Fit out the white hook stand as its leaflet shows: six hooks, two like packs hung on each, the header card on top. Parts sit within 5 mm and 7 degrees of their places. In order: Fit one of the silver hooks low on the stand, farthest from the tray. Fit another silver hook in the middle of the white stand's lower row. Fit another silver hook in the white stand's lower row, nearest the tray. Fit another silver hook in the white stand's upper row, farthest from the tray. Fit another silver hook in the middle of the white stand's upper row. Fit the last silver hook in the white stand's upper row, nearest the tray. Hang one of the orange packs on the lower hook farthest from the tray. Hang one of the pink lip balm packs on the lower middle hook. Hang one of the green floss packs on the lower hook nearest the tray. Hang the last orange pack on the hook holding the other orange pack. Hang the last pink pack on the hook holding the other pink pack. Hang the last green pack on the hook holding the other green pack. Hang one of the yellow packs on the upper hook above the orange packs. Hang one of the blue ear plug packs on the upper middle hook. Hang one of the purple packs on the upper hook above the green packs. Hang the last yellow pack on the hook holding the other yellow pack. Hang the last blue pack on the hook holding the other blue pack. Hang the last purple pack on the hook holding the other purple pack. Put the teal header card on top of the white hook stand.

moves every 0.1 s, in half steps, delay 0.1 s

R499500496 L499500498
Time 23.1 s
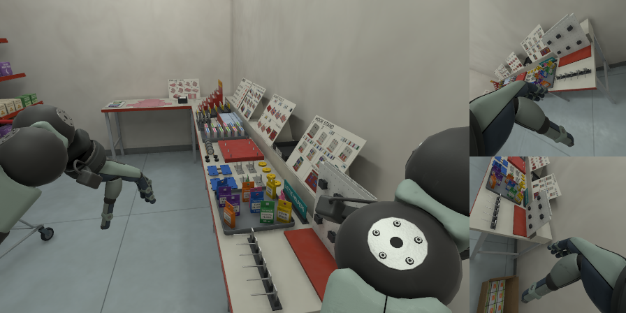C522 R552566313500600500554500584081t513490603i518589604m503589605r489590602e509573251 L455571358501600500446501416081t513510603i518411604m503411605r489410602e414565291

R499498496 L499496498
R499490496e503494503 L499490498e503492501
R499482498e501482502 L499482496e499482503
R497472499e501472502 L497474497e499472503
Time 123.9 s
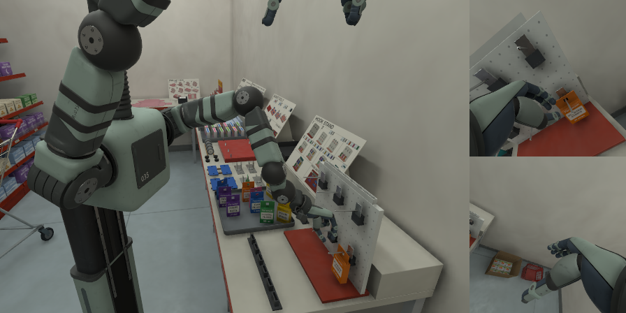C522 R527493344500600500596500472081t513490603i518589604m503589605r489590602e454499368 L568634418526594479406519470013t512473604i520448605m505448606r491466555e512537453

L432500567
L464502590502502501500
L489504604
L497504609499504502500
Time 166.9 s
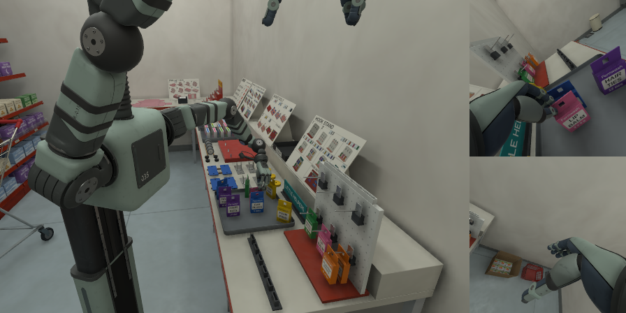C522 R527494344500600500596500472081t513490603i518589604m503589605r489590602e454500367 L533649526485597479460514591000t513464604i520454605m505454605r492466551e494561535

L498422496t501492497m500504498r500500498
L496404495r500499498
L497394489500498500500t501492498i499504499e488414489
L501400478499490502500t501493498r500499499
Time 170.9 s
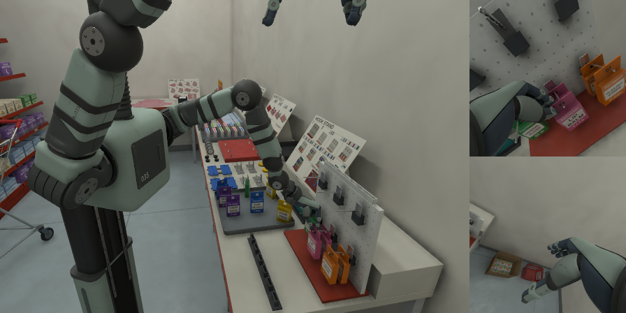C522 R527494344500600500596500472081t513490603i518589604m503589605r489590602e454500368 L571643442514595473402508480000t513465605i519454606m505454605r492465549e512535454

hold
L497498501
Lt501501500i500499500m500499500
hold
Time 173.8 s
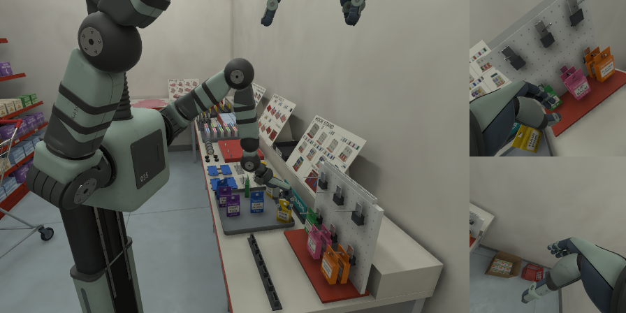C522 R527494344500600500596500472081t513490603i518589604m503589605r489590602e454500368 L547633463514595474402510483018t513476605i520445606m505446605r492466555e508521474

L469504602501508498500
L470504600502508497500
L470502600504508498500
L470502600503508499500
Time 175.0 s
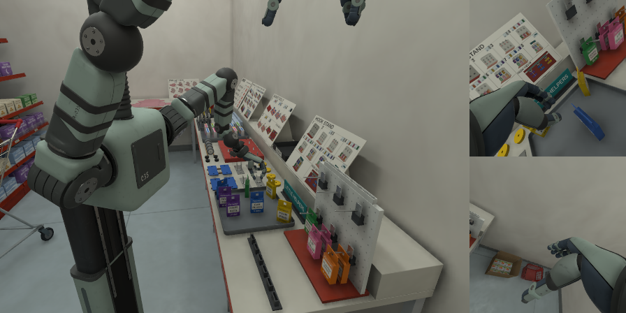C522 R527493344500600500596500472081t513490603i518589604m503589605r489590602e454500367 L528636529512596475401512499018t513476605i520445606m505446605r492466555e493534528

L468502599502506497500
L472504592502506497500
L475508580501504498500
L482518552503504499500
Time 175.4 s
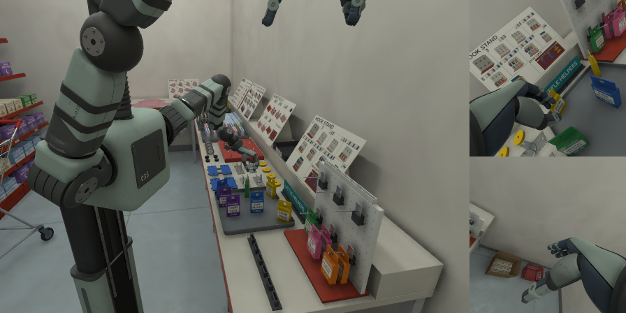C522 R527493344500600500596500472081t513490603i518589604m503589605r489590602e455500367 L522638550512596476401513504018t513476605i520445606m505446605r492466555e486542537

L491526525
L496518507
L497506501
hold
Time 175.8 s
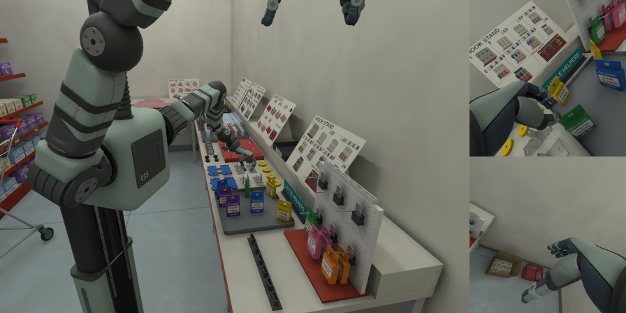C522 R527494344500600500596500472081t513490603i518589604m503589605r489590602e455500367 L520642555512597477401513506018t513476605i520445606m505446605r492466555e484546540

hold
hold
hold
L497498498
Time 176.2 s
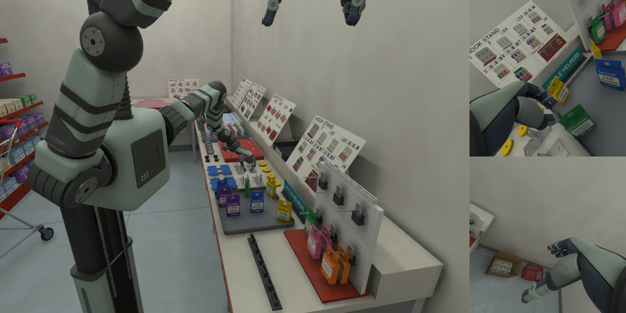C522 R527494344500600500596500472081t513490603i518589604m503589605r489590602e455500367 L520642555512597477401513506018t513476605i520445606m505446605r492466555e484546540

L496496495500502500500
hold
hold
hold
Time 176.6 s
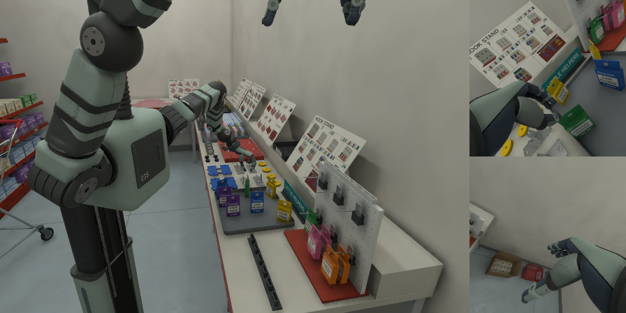C522 R527494344500600500596500472081t513490603i518589604m503589605r489590602e455500367 L520642555512597477401513507018t513476605i520445606m505446605r492466555e484546540

hold
L498520503
L497540505
L498546503
L497538501
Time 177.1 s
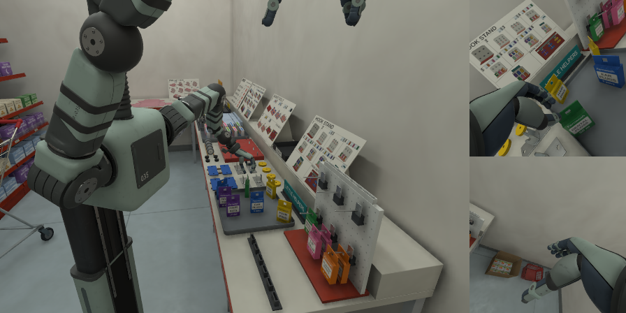C522 R527494344500600500596500472081t513490603i518589604m503589605r489590602e455500367 L520647556511597477401513507018t513476605i520445606m505446605r492466555e481552542

L497520498
L497504498
hold
hold
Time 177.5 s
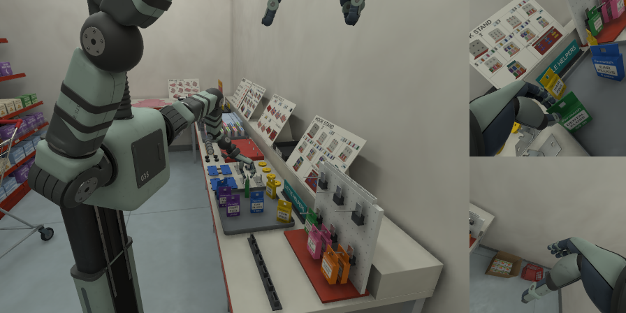C522 R527494344500600500596500472081t513490603i518589604m503589605r489590602e455500367 L520651556512597477401513506018t513476605i520445606m505446605r492466555e480554543

Lt500497500i500503500m500502500
Lt500494500i500507500m500505500
Lt500494500m500505500
Lt500494500i500507500m500506500
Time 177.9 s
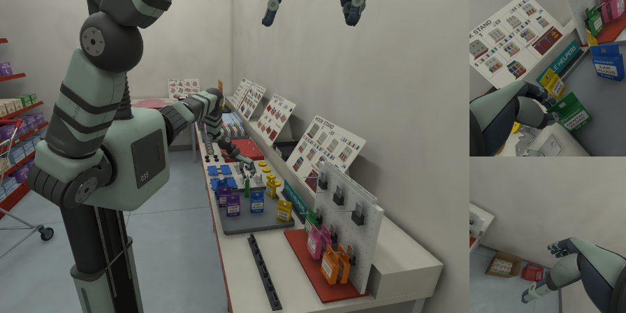C522 R527494344500600500596500472081t513490603i518589604m503589605r489590602e455500367 L520651556511597477401513506011t513472605i520450606m505449606r492466555e480554543

Lt500494500i500507500m500506500
Lt500495500i500506499m500506500
Li500503499m500502499
Lt501493497i499504498m500502498r500500499
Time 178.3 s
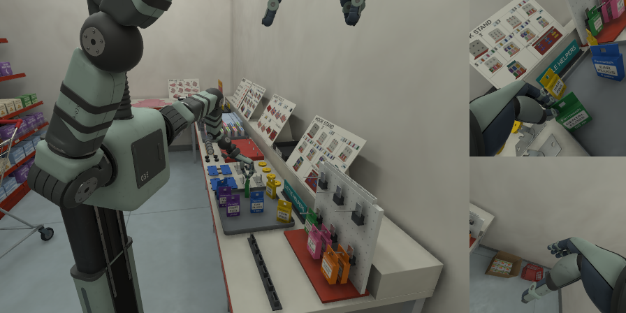C522 R527494344500600500596500472081t513490603i518589604m503589605r489590602e455500367 L520651556512597477401513506000t513468605i520456606m506455606r492466555e480554543

Lt501488495i498506498m499504497r500500498
Lt502485494i498508497m499506497r500500497
Lt502486494
L497494498t502488495r500500498
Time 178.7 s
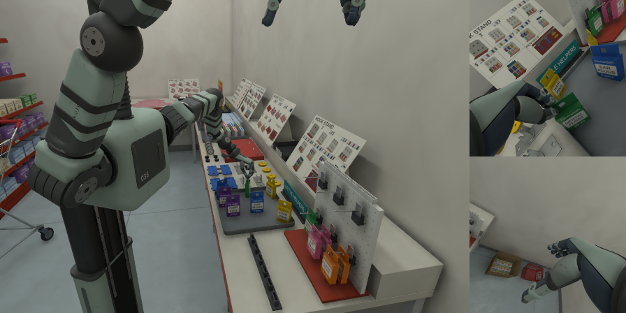C522 R527494344500600500596500472081t513490603i518589604m503589605r489590602e455500367 L520651556512597477401513506000t513466604i520457606m505455605r492466553e480554543

L497476498t501490496i498506498m500505498r500500498
L498454499t501491497m500504498r500500498
L498430499t501492497i499505498r500500498
L499412497r500500498e510438478
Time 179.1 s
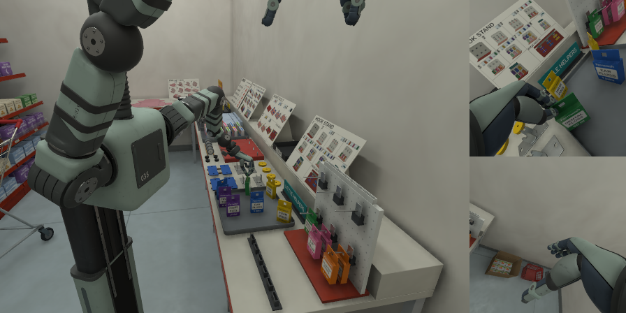C522 R527494344500600500596500472081t513490603i518589604m503589605r489590602e455500367 L520645556511597477401513507000t512466604i520457606m505455605r492466551e483548540

L499400495t501493498i499504499m500502499r500499498e498424476
L500400488i499503499e494422471
L508430458r500499499
L520462424500498500500t501493498r500499500
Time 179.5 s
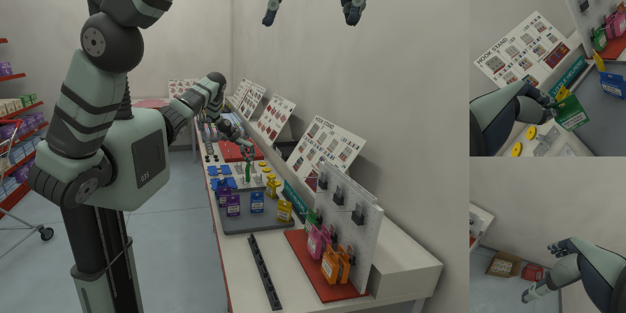C522 R527493344500600500596500472081t513490603i518589604m503589605r489590602e455501367 L521625554512597477401514506000t512467605i520458606m505455605r492465548e484531533

L528486403499496502500i500501499
L531492398499496502500
L530494400500496500500
L527494400498496499500
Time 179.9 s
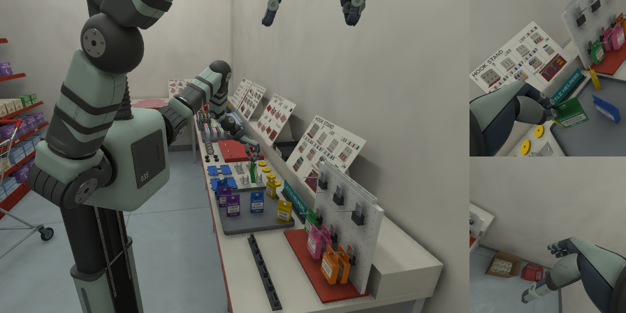C522 R528494344500600500596500472081t513490603i518589604m503589605r489590602e455501367 L528622534512597477401513503000t512468605i520459605m505455605r492465548e491523521

L525496401497496501500
L527496400499496502500
L529496401500496500500
L528496399500496500500
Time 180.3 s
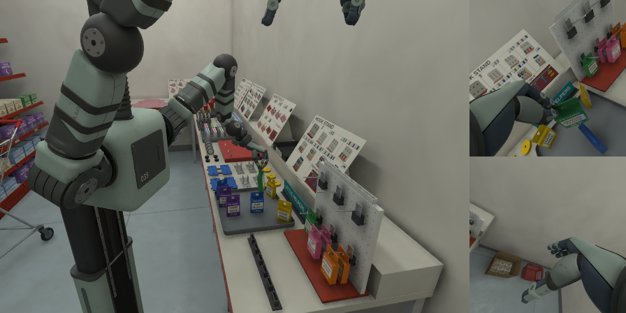C522 R527493344500600500596500472081t513490603i518589604m503589605r489590602e455500367 L534622513512596477401513500000t512468605i520459605m505455605r492465549e496518508

L527498400500496500500
L527498400499494502500
L529498401t503492498r500500501
L528500403500496500500
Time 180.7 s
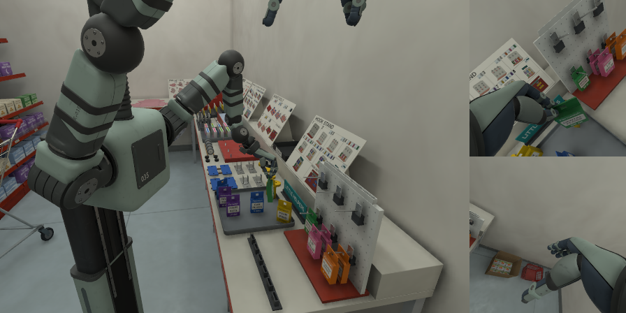C522 R527494344500600500596500472081t513490603i518589604m503589605r489590602e455500367 L541622491513596477401512496000t512468605i520459605m505455605r492465549e501515490

L528502403500494500500
L530510407502494501500
L536530429500492500500
L543552453499490502500
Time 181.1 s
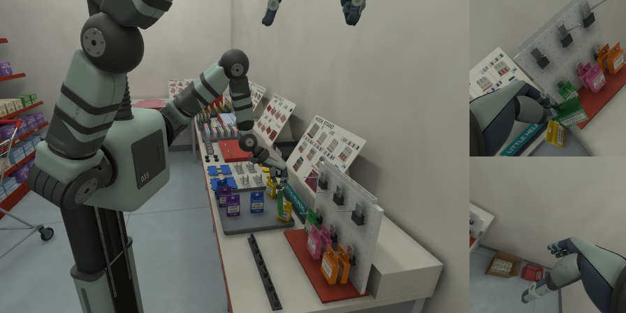C522 R527494344500600500596500472081t513490603i518589604m503589605r489590602e455500367 L548623471513597478401512493000t512468605i520459605m506455605r492465549e504517465

L542566478499488502500
L539566497500490500500
L530554504498492499500i499500500
L521538503498494499500
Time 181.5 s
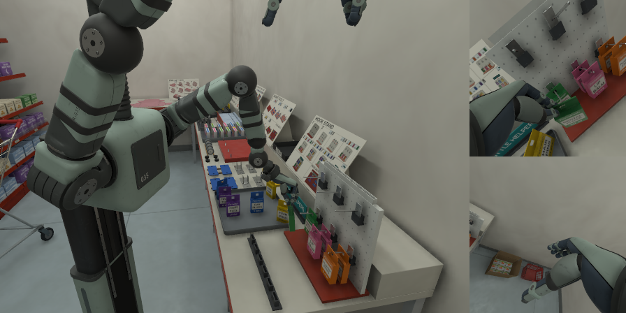C522 R527494344500600500596500472081t513490603i518589604m503589605r489590602e455500367 L557637467514597478402511486000t512468605i520459605m506455605r492465549e510530459

L507520500500496500500
Lt502492497i500501499
hold
hold
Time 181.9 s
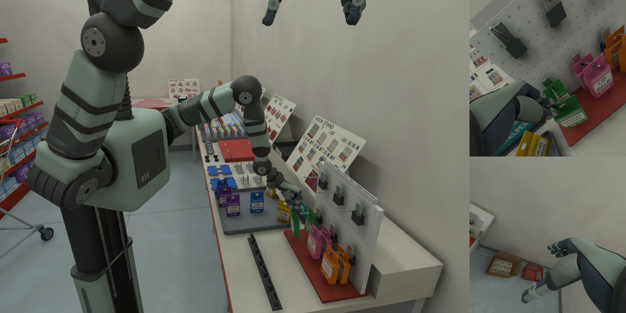C522 R527493344500600500596500472081t513490603i518589604m503589605r489590602e455500367 L559641467514596478402511483000t513467605i519457606m506455605r492465549e512533459

L499498502
hold
L501498503
L501498503
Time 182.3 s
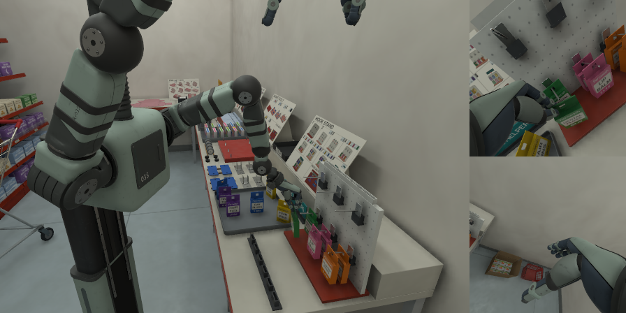C522 R527494344500600500596500472081t513490603i518589604m503589605r489590602e455500367 L560641467514596478402511483000t513467605i520458605m506455605r492465549e512533459

hold
hold
L499500502498494503500
L502500501494486506500
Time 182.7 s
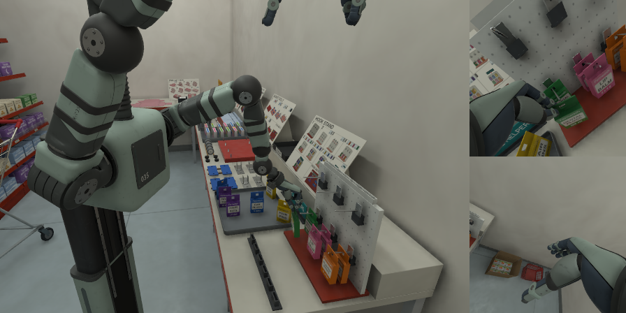C522 R527494344500600500596500472081t513490603i518589604m503589605r489590602e455500367 L560641467514596478402510483000t513467605i520458605m506455605r492465549e512533459

L504500500493482508500
L504500500493480508500
L504500500495480509500
L506500501495482509500
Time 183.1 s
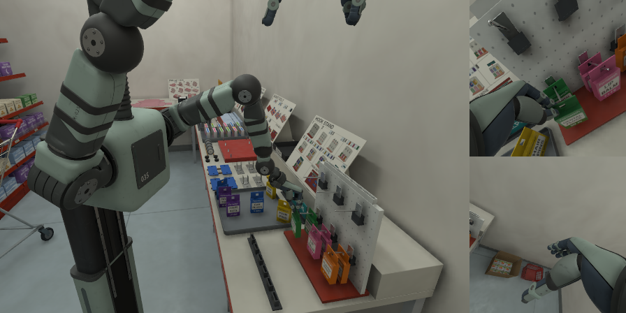C522 R527493344500600500596500472081t513490603i518589604m503589605r489590602e455500367 L561642467512596475405504469000t513467605i520458605m506455605r492465549e511532459

L512502503497490505500
L520502505
L520506505
L517506503
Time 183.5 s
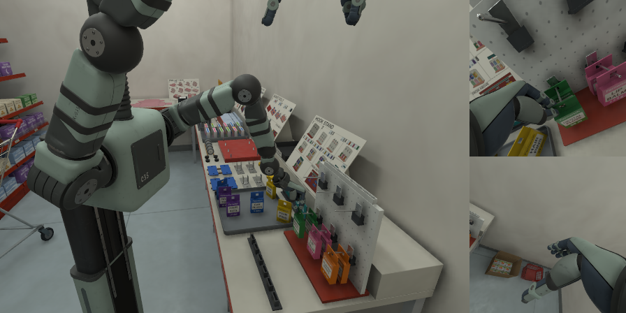C522 R527493344500600500596500472081t513490603i518589604m503589605r489590602e455500367 L565642468510596474407500463000t513467605i520458605m506455605r492465549e512533460

L506504501
hold
hold
hold
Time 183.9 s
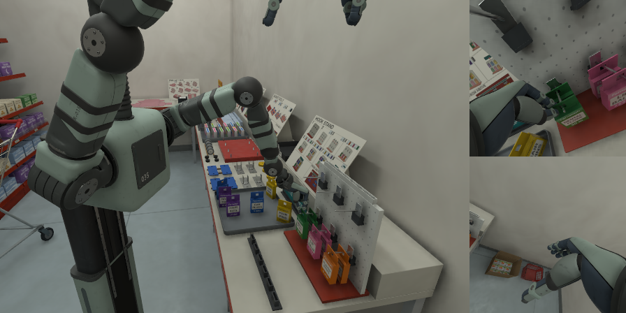C522 R527494344500600500596500472081t513490603i518589604m503589605r489590602e455500367 L567643468510596474407500463000t513467605i520458605m506455605r492465549e512534460

hold
hold
L497500498
hold
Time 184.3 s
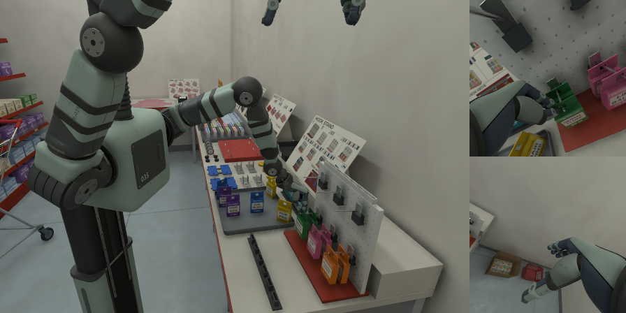C522 R527493344500600500596500472081t513490603i518589604m503589605r489590602e455500367 L567643468510596474407500463000t513467605i520458605m506455605r492465549e512534460

hold
hold
Lt501501500i500498501m500499500
Lt502501500
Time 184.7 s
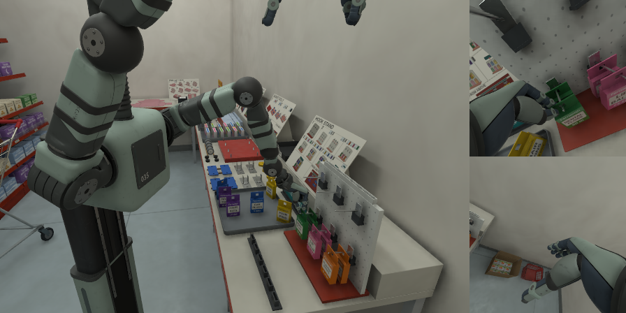C522 R527493344500600500596500472081t513490603i518589604m503589605r489590602e455500367 L566643468510596474407500463000t513467605i520458606m506455605r492465549e512534460

Lt502501500m500498500
Lt502501500
hold
Lm500498500
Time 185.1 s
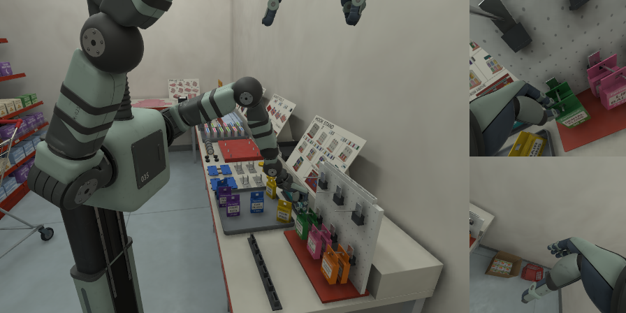C522 R527493344500600500596500472081t513490603i518589604m503589605r489590602e455500367 L566643468510596474407500463002t514469605i519456606m506453605r492465549e512534460

Lt499501499i500499500
hold
Lt498502500m500498500
Lt498504501i500498501
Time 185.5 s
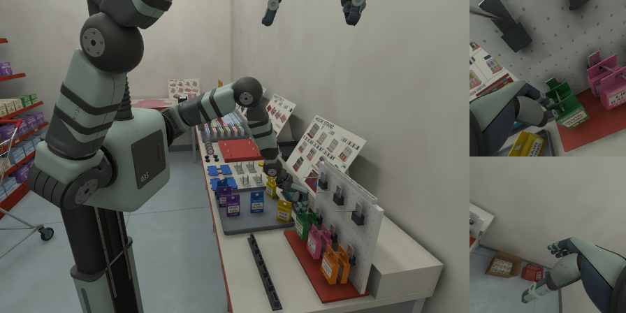C522 R527493344500600500596500472081t513490603i518589604m503589605r489590602e455500367 L566643468510596474407500463004t514471604i519458605m506451605r492465549e512534460

Lt499505501i500498501
Lm499498500
Li500499501
Lt499502500
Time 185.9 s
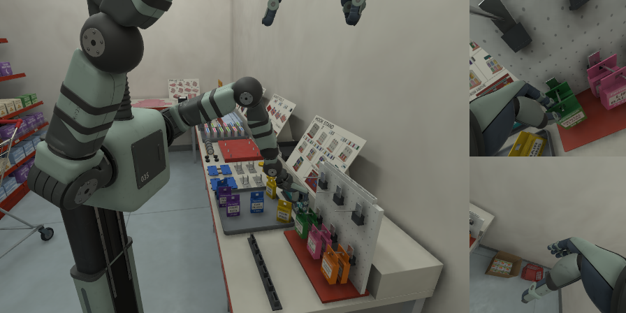C522 R527493344500600500596500472081t513490603i518589604m503589605r489590602e455500367 L566643468510596474407500463010t512475605i519457606m505449605r492465549e512534460

Lm499498500
Lt500500499
Li500499500m499498500
Li500499500
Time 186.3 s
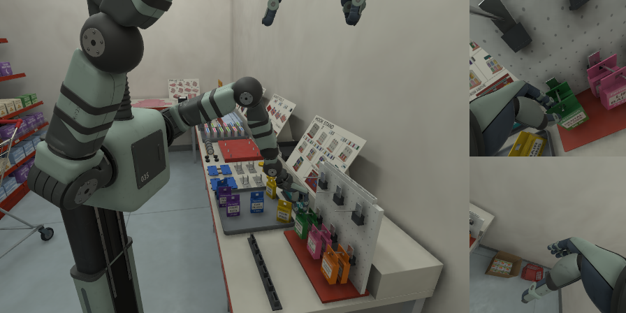C522 R527493344500600500596500472081t513490603i518589604m503589605r489590602e455500367 L566643468510596474407500463013t512476605i519456606m504447605r492465549e512534460

hold
L497494501i501491499m502500500r500501505
L497488501i501490500m502500500
L498478499i501492499r500501504
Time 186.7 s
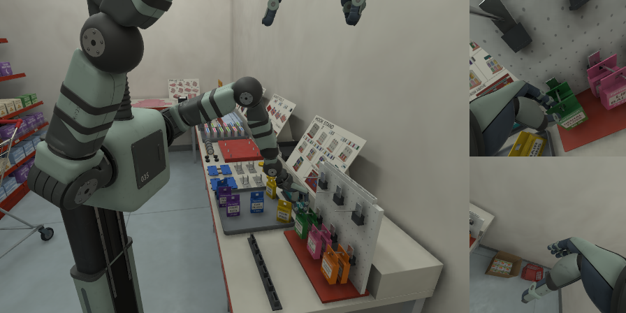C522 R527494344500600500596500472081t513490603i518589604m503589605r489590602e455500367 L566643468510596474407500463015t512476604i519451605m505446605r492465552e512533460

L498466499i500497500r500501502
L487460499
L458464497r500500501e477466487
L433472501500498500500e475466483
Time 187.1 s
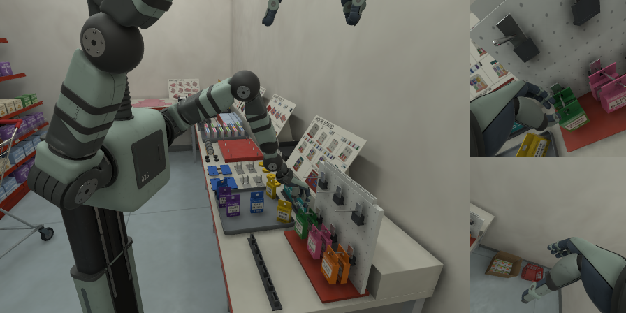C522 R527494344500600500596500472081t513490603i518589604m503589605r489590602e454500367 L564636468510596474407500463018t512476604i520446605m505446605r492467555e508526459

L414482517500494500500e481472494
L420494539501486498500e490486497
L455506562506468497500e499510481
L488512576510454494500
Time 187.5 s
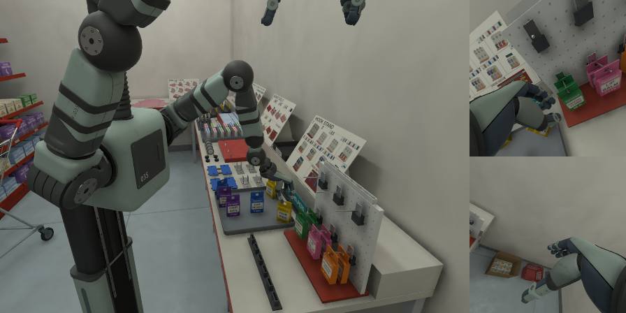C522 R527493344500600500596500472081t513490603i518589604m503589605r489590602e454500368 L549633473513596476410501455018t512476604i520446605m505446605r492466556e505523456

L507514580513446494500
L513512577513446494500
L515510571512450495500
L510514559509458496500
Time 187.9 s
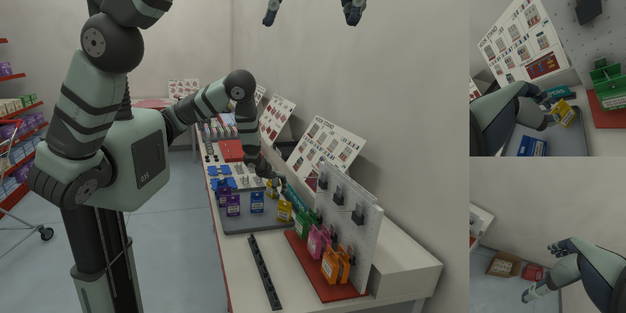C522 R527494344500600500596500472081t513490603i518589604m503589605r489590602e455500367 L551636490524597490433509426018t512476604i520446605m505446605r492466556e508531451

L504526537506472497500
L500530516505484499500
L500518504
L498504499
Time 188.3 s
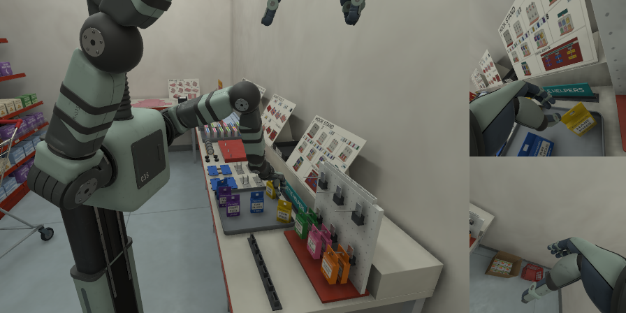C522 R527493344500600500596500472081t513490603i518589604m503589605r489590602e455500367 L552642497526596499448513415018t512476604i520446605m505446605r492466556e511538450

hold
hold
L500520500500498500500
L503542499
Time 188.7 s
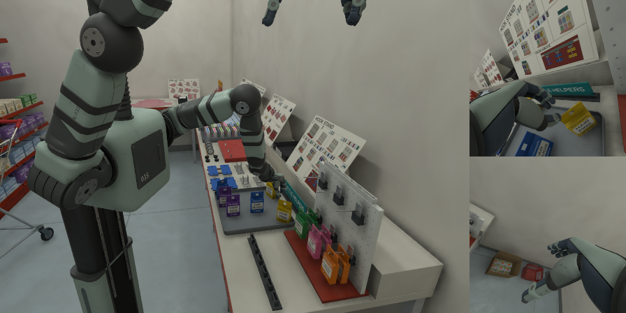C522 R527493344500600500596500472081t513490603i518589604m503589605r489590602e455500367 L552642497527596500449514415018t512476604i520446605m505446605r492466556e511539450

L503546499500498500500
L500538500
L497522501
hold
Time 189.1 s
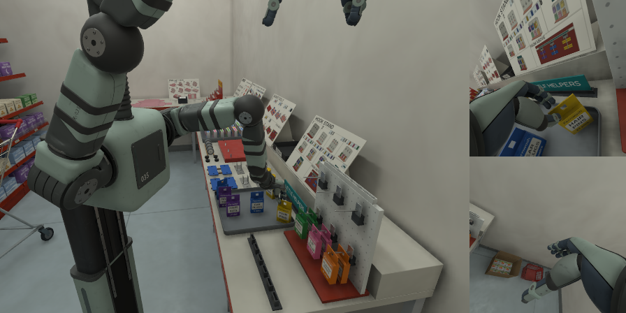C522 R528494344500600500596500472081t513490603i518589604m503589605r489590602e455500367 L553651497526597500450514415018t512476604i520446605m505446605r492466556e514547450

hold
hold
Lt500499500i500502500m500501500
Lt500496500i500505500m500504500
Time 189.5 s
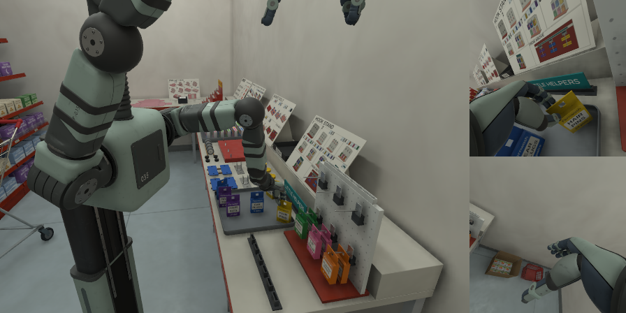C522 R527493344500600500596500472081t513490603i518589604m503589605r489590602e455500367 L553652497526596500450514415018t512476604i520446605m505446605r492466556e514547450

Li500505500m500504500
Lt500496500i500505500m500505500
Lt500496500i500505500m500505500
Lt500496500i500506500m500505500
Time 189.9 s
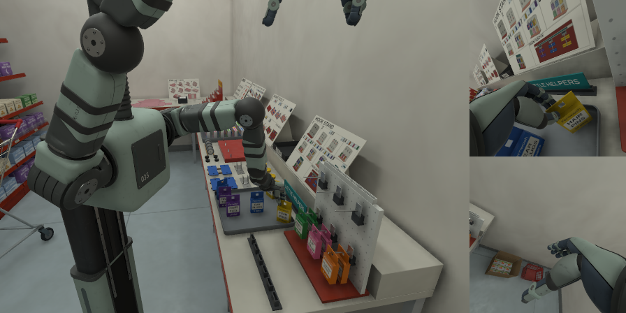C522 R527494344500600500596500472081t513490603i518589604m503589605r489590602e455500367 L553652497526596500450514415008t512472604i520452606m505451605r492466556e514547450

Lt500496500i500506500m500505500
Lt500496500m500505500
hold
Lt501495498i499504498m500502498
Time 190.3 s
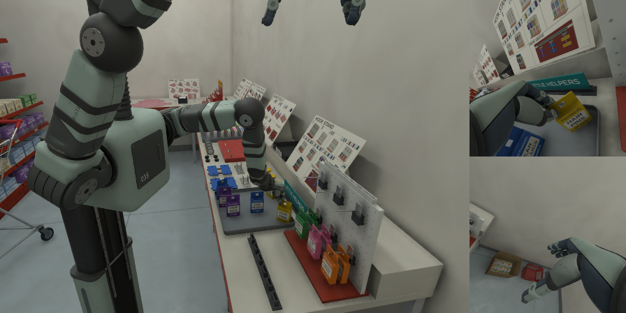C522 R527493344500600500596500472081t513490603i518589604m503589605r489590602e455500367 L553652497526596500450514415000t512469605i520457606m506456606r492466556e514547450

Lt501490496i498506498m499503497r500500498
Lt502486494i498507497m499505496
Lr500500497
L497494501t502489496
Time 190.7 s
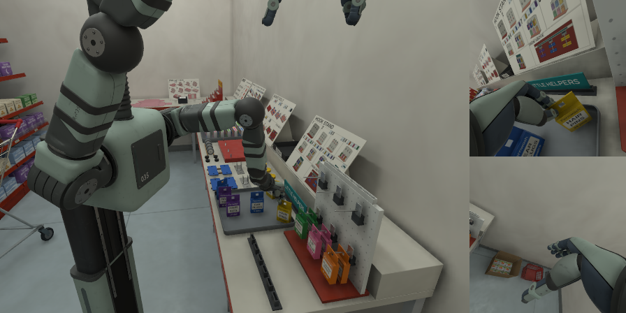C522 R527494344500600500596500472081t513490603i518589604m503589605r489590602e455500367 L553652497526596500450514415000t512467604i520458606m505456604r492466554e514547450

L497476501t501491497i499506498m500505498r500500498
L497452501t501492498i499505498m500504499r500500498
L498426499t501493498m500503499r500500498
L498408499t501493498i499503499r500500498
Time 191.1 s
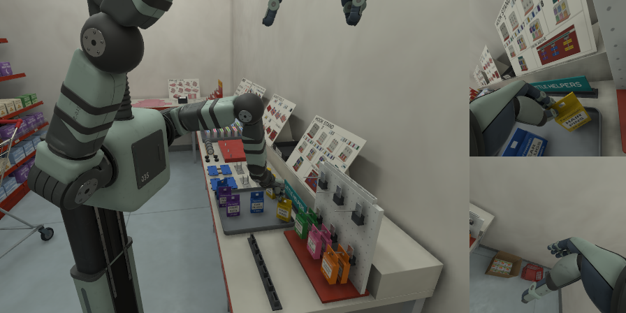C522 R527494344500600500596500472081t513490603i518589604m503589605r489590602e455500367 L553645497526596500450514415000t512468604i520458605m506456605r492466551e511538450

L498398499t501493498r500500498e456410500
L496398491500504500500t501494498r500499498e446412497
L496416459497514501500e444422500
L496438426497524501500m499502499r500499499e448436502
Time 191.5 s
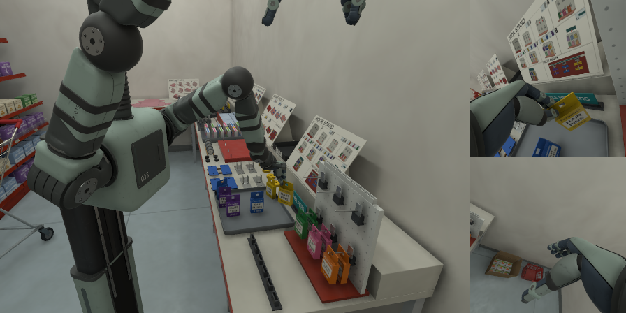C522 R527493344500600500596500472081t513490603i518589604m503589605r489590602e454500368 L553624495527596499448514416000t512468604i520458606m506456605r492465549e500520450

L495452407500530500500r500499500e454446508
L496458403500532500500t501494498e459452516
L494460402497534501500r500500501e462460515
L496462403497534501500e460468505
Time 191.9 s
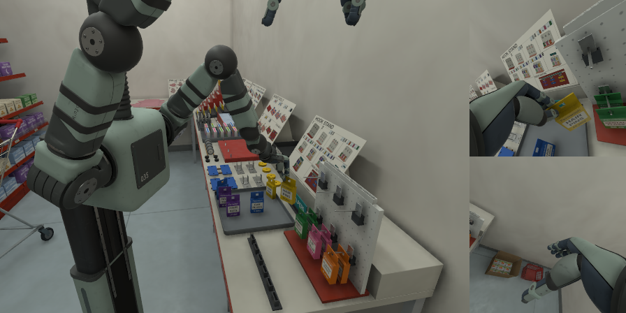C522 R527494344500600500596500472081t513490603i518589604m503589605r489590602e454500368 L552614475525597493431513429000t512468604i520458606m505456605r492464548e490509452

L497466401497532501500e471474511
L501470402497532501500e479482509
L514476407498528499500e489494496
L527486412498524499500e502506489
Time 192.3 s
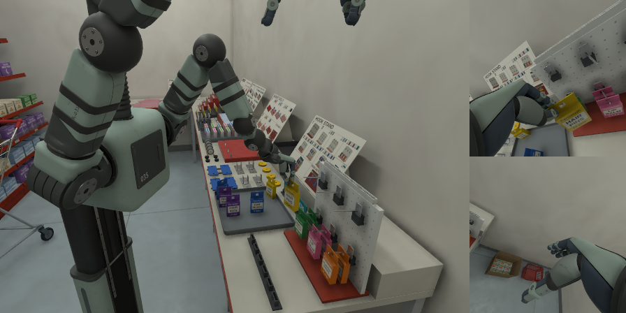C522 R527493344500600500596500472081t513490603i518589604m503589605r489590602e454500367 L552607454522596486416512448000t512468604i520458606m505456605r492465549e484505452

L534492416497522501500e521512503
L535494419497520501500e526516503
L535494423498518499500e521520491
L533494422500520500500
